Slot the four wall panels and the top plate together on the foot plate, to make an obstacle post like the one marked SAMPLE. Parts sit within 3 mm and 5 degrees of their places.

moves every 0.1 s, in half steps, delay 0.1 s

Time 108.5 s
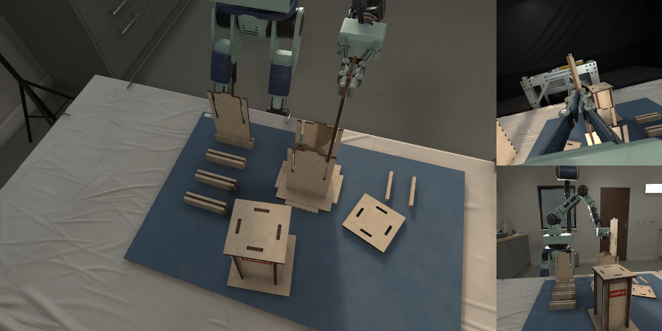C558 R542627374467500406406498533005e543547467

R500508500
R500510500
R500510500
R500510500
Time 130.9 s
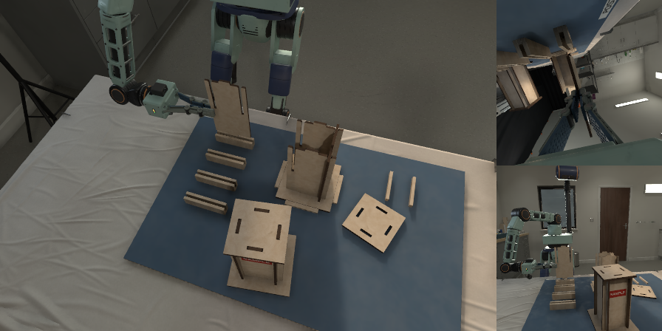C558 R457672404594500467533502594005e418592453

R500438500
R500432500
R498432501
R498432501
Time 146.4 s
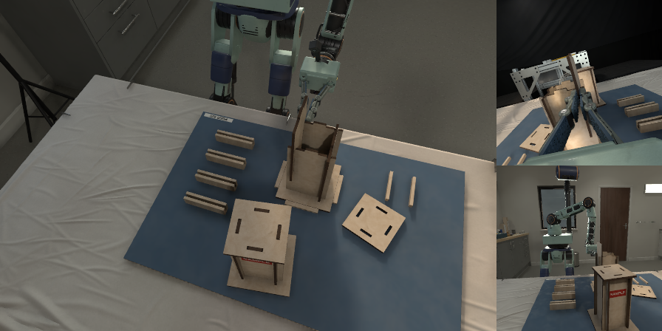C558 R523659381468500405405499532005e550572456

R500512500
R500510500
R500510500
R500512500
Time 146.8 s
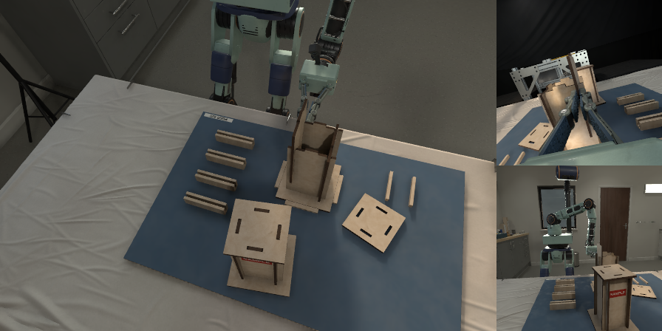C558 R523661381468500405405499532005e550574455

R500512500
R500510500
R500510500
R500512500
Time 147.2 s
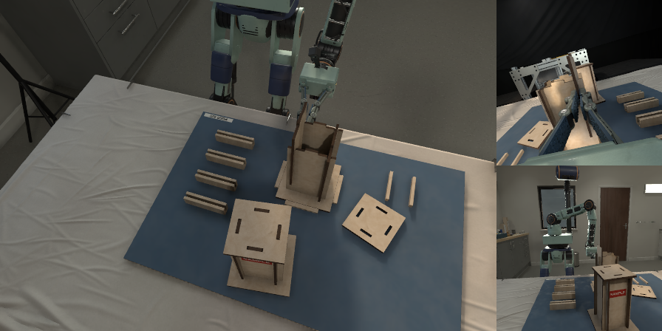C558 R523664381468500405405499532005e550577454

R500512500
R500510500
R500510500
R500512500
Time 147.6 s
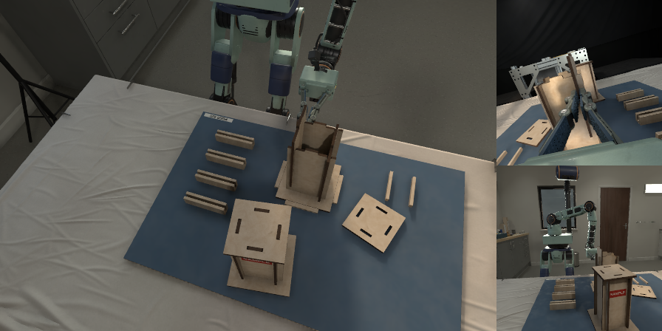C558 R524666381468500405405499532005e551579454

R500512500
R500510500
R500510500
R500510500
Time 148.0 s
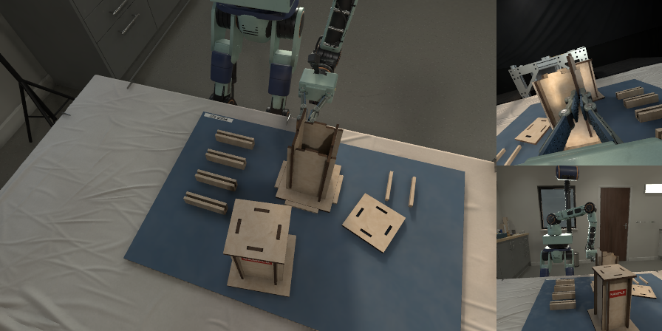C558 R524669381468500405405499532005e551582453

R500510500
R500510500
R500512500
R500512500
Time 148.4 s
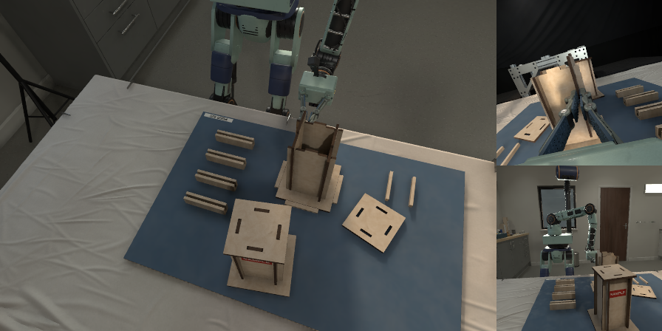C558 R524671381468500405405499532005e551584453

R500510500
R500508500
hold
hold
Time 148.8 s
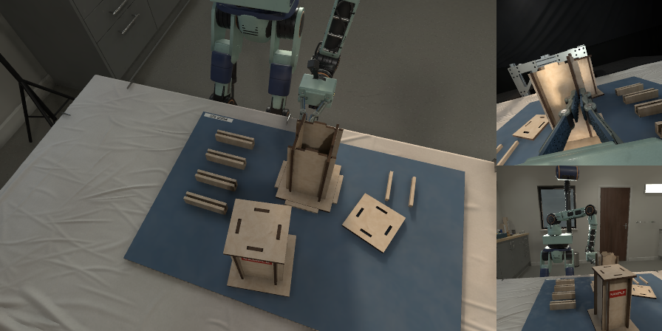C558 R524673381468500405405499532005e552586453

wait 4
R500500500
R500502500
R500502500498500501500
R500502500
R500504500
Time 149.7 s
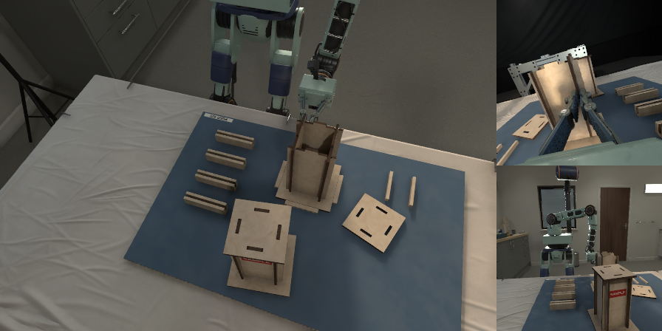C558 R524674381468499405405499532005e552587453

hold
R498504501
hold
R500504500
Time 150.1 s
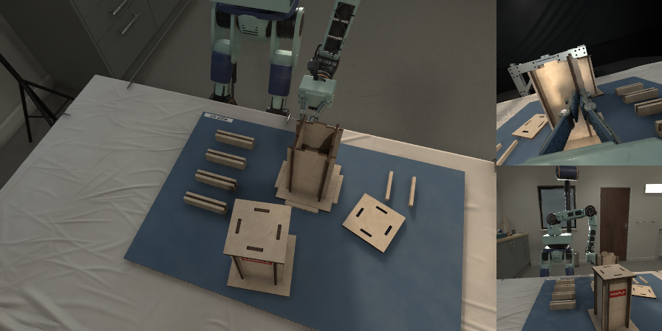C558 R523675381468499405405499532005e552588453

hold
R500502500
R499504498
hold
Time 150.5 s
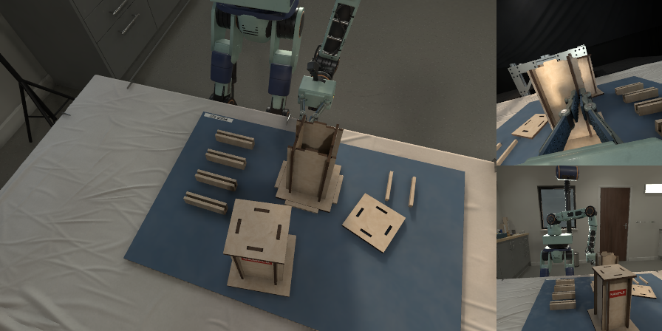C558 R523675381468499405405499532005e552588453

R500500500
hold
hold
hold
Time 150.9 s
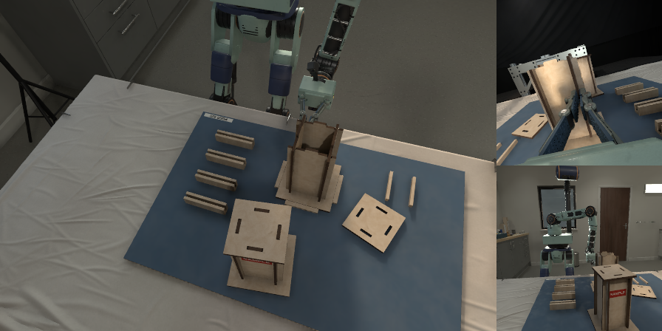C558 R523675381468499405405499532005e552588453

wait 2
R499498498
R499500498501502502500
R499500498
R499502498
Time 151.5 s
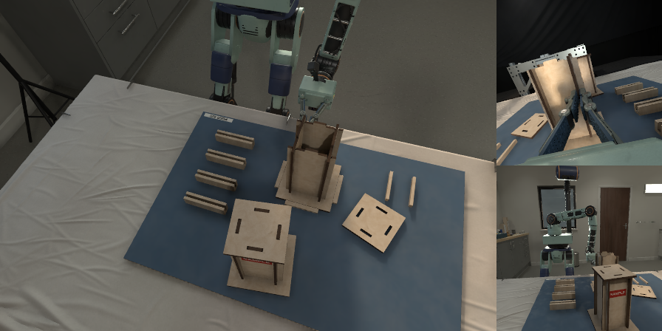C558 R523675381467500406406499533005e552587452

hold
R499502498
R499504498
hold
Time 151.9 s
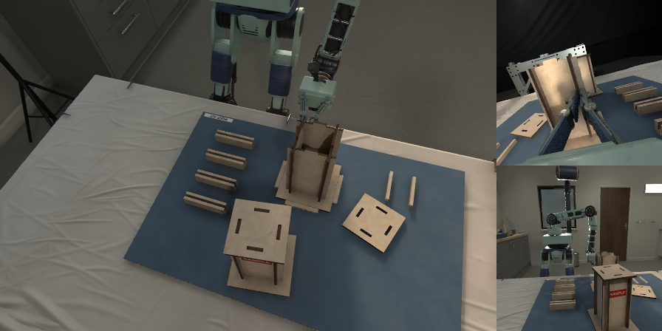C558 R523676380467500406406499533005e552588452

R499502498
R499502498
R499504498
hold
R499504498
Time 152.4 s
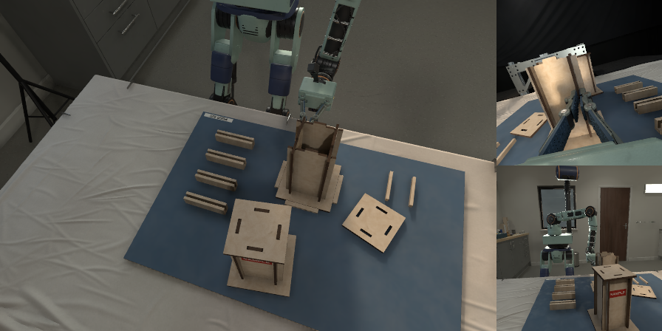C558 R523676380467500406406499533005e552589452

hold
R500500500
hold
hold
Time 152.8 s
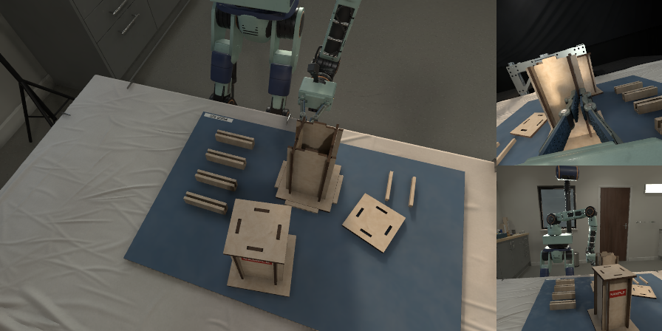C558 R523676380467500406406498533005e552589452

hold
hold
hold
R500500500500500500514
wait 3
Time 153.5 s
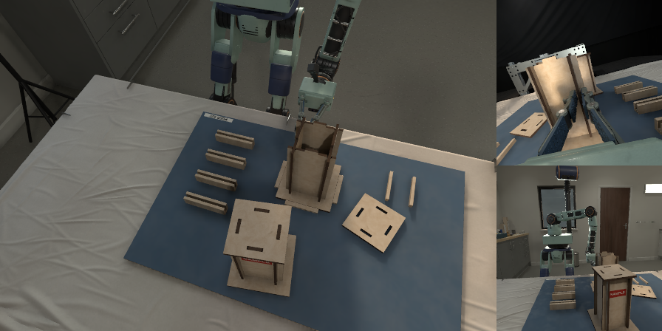C558 R523676380467500406406499533020e552589452

hold
R501500504
R506498513
R509494524
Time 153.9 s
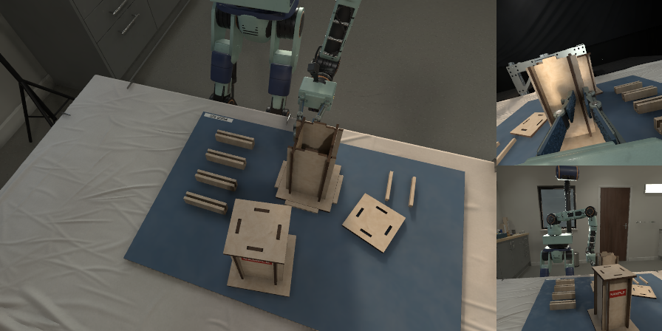C558 R524676382467500406406498533020e552589453

R512492529
R512494529
R512494529
R507496520
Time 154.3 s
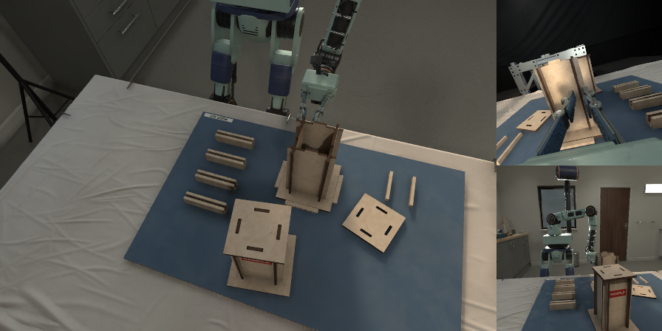C558 R526674388467500405406498533020e554587456

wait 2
R500500500
hold
B500501500
B500504500
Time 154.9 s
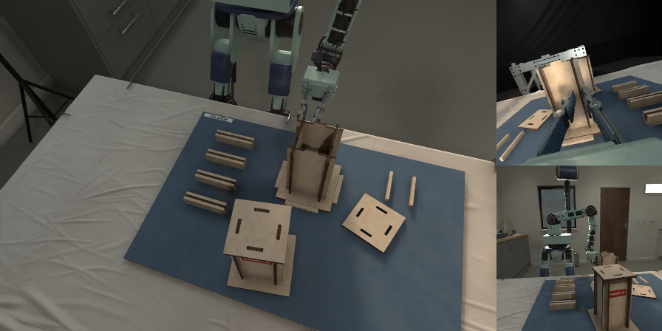C558 R527674389467500406406498533020e555587456

B500509500
B500514500
B500518500
B500522500
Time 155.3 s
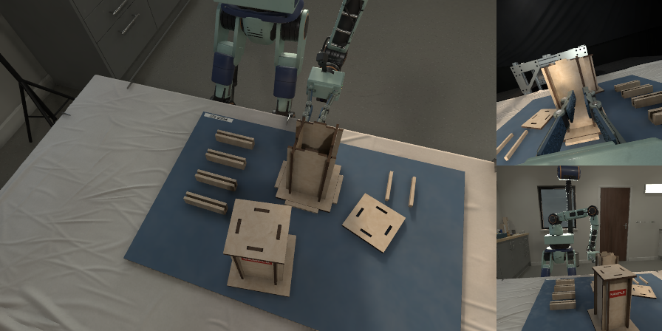C558 R532674387467500406406498533020e560587454

B500525500
B500528500
B500531500
B500533500
